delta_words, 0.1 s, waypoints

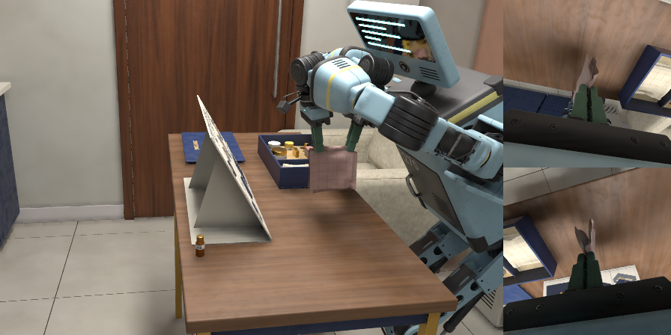R 280 406 1268, -21 98 -4, 18 0 -98, 3. L 194 405 1252, 21 98 3, -18 0 98, 4. Base. Camera 589, 1 35 94, 100 -4 0

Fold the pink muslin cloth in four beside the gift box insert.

R down 1 tipaway 0 close 3 L right 0 tipaway 0 open 2 B500500500
